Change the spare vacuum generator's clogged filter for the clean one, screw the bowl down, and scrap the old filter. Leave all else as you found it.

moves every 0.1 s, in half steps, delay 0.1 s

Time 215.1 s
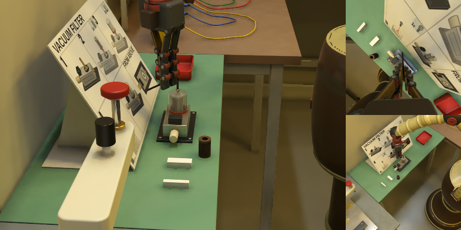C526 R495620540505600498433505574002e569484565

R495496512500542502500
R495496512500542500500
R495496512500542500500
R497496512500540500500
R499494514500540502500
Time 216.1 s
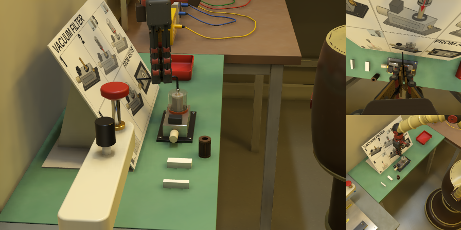C526 R492620545502600496497504600002e569484569

R505496514500540500500
R505496512500538500500
R506496508500524500500
R504496504500510500500
hold
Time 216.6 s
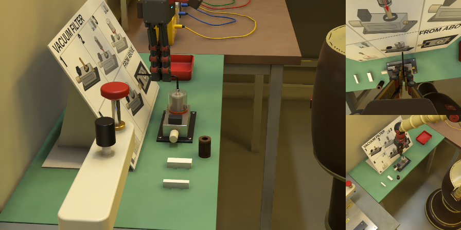C526 R493620547500600495522504597002e570483570

hold
R506496506500516500500
R508496510500532500500
R509496512498540500500
R509496512498540500500
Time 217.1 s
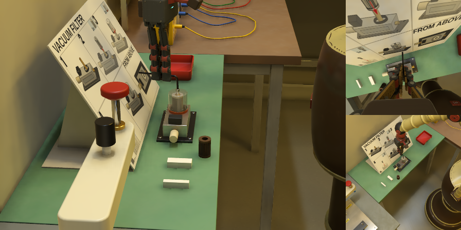C526 R493620549499600495539505592002e571482571

R511496513500542498500
R512496511500542498500
R512496511500540498500
R512496509500540500500
R512496509500540500500
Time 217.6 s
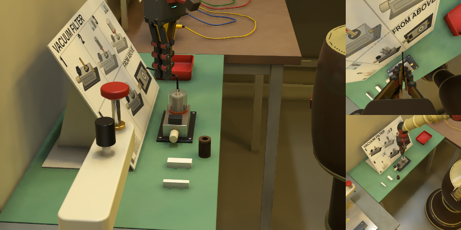C526 R495620551498600496568504573002e573481572

R512496509500542500500
R514496509498542498500
R514496507498540500500
R514496507498540500500
R516496505500540500500
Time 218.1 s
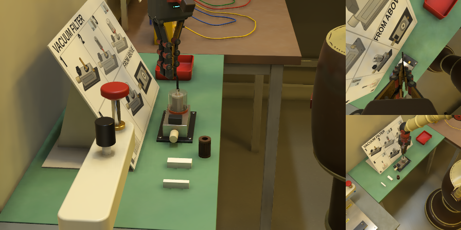C526 R497620553496600497589505544002e575480573

R516496505500542500500
R516496503500540500500
R516496503498540500500
R514496501498540498500
R516496501498542498500
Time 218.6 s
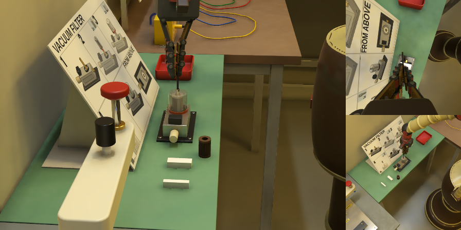C526 R500620554495600498599505510002e577478573

R516496501500540500500
R516496499500540500500
R516496499500540500500
R514496497498540500500
R514496497498540500500
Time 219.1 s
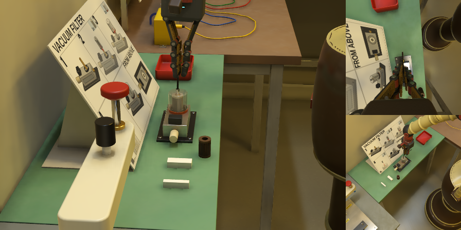C526 R503620554495600500597505475002e580477573

R514496497500540500500
R512494495500542500500
R512496495500542500500
R512496493498540502500
R512496493498540502500
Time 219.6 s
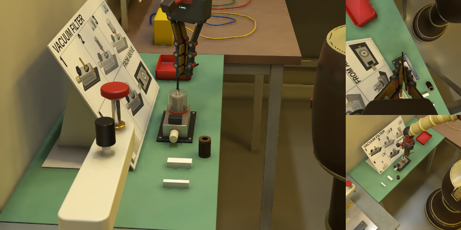C526 R506620553496600502582505443002e581476572

R512496493498540502500
R510496492500536500500
R508496494500530500500
R506496496500522500500
R504496498498516500500
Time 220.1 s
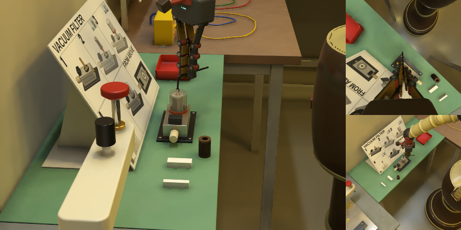C526 R508620551496600503562505422002e582476570

hold
R502496500
hold
hold
R502494502500494502500
R502492504500488502500
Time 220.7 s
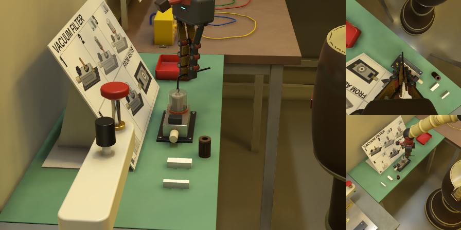C526 R508620551496600503560504420002e582476570

R500490504500488502500
R500490504500488500500
R500490504500486500500
R498490506500480500500
R496490510500468500500
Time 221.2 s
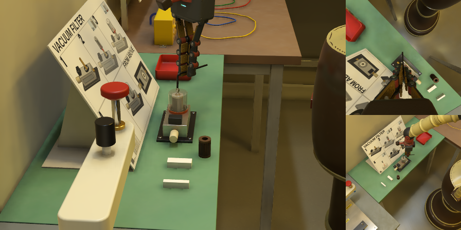C526 R507618551495600502570505429002e583476571

R493494512500456500500
R493496512500456500500
R494496508500462500500
R492496508500460500500
R488496507500450500500
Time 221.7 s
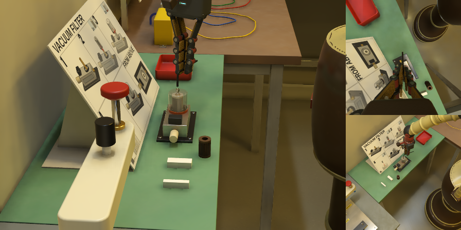C526 R505617553495600501591505458002e582476572

R484496507500434500500
R480494505500422500500
R478496501500416500500
R474496497498414502500
R476498493498414500500
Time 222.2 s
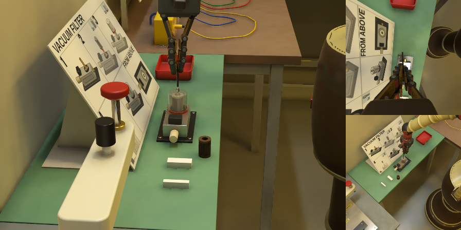C526 R499617554496600497598504522002e578478573

R478498491500414500500
R481496487500414500500
R483494483500414502500
R485496479500414502500
R489496477500414502500
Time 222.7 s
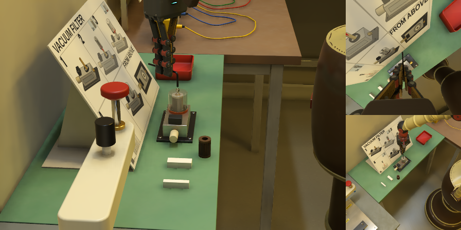C526 R494617550499600496557504582002e573481572

R493498478500414500500
R495496478498414500500
R499496476498416500500
R503496474500416500500
R509496474500414500500
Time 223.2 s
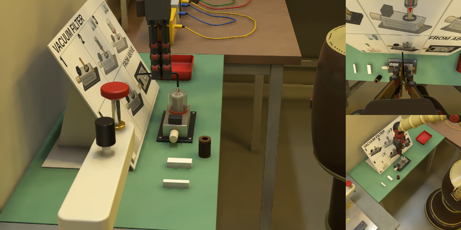C526 R493618544503600496487505599002e570483568

R513496477500414500500
R515496481500414500500
R519496481500414500500
R521496483500414500500
R523496485498414500500
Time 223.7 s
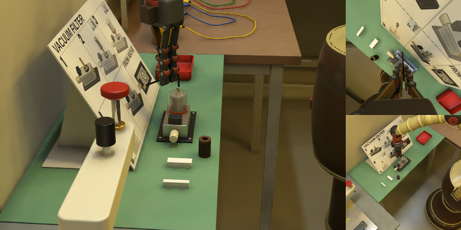C526 R496617539505600499423505563002e571483565

R525496489498414500500
R528496493500414500500
R530496497500416500500
R530496499500416500500
R528496503500414500500
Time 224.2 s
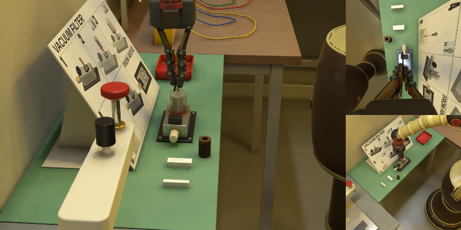C526 R502617537505600502400505495002e575481563

R528496509500414500500
R528496511500414500500
R525496515500414500500
R523498517500414500500
R519498521500416500500
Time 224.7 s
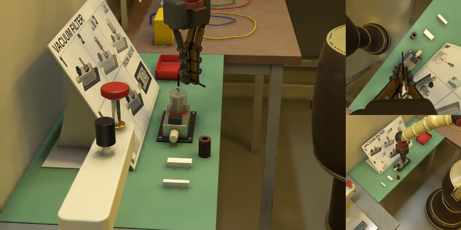C526 R507617540502600505431505428002e580478565

R515500521500426500500
R513500521500438500500
R509500514500454500500
R508500510500466500500
R504498506500482500500
